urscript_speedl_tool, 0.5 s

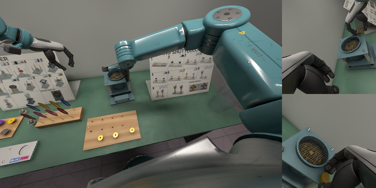R -82 371 406, 1 100 0, -16 0 99, 32, tips 14 23 124, 21 70 125, 4 70 125. L -358 279 384, 0 100 0, -57 0 -82, 19, tips 15 -30 125, 21 -64 126, 4 -64 125. Base. Head -19 53. Camera 533, 0 80 61, 100 0 0

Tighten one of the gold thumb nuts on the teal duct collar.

speedl(in_tool([-0.001, -0.004, 0.000, 0.01, 0.00, -1.60]), a=5) # right
rq_move(171) # right
set_thumb([0.000, 0.000, 0.000]) # right
set_index([0.000, 0.000, 0.000]) # right
set_middle([0.000, 0.000, 0.000]) # right
speedl(in_tool([0.000, 0.000, 0.000, 0.00, 0.00, 0.00]), a=5) # left
rq_move(203) # left
set_thumb([0.000, 0.000, 0.000]) # left
set_index([0.000, 0.000, 0.000]) # left
set_middle([0.000, 0.000, 0.000]) # left
set_base([0.000, 0.000, 0.000])
set_head([0.00, 0.00])
